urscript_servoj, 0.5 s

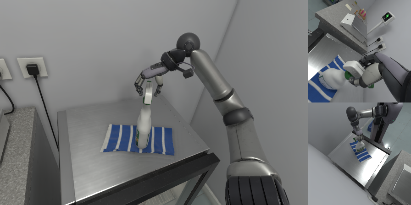R joints 143 96 77 98 -79 -94 -14, 386 -411 1133, 1 0 -100, 93 36 1, 39, tips 12 13 104, 17 64 105, 3 65 105, -11 64 102. Torso joints 754. Camera 262 38 1433, 17 -79 -58, -94 -31 15
servoj([2.4903, 1.6761, 1.3474, 1.7159, -1.3715, -1.6388, -0.2369])
rq_move(133)
set_thumb([0.012, 0.013, 0.104])
set_index([0.017, 0.064, 0.105])
set_middle([0.003, 0.065, 0.105])
set_ring([-0.011, 0.064, 0.102])
set_torso([0.754])

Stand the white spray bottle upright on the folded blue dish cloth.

servoj([2.5477, 1.5523, 1.4031, 1.6038, -1.3360, -1.7447, -0.2033])
rq_move(132)
set_middle([0.003, 0.066, 0.105])
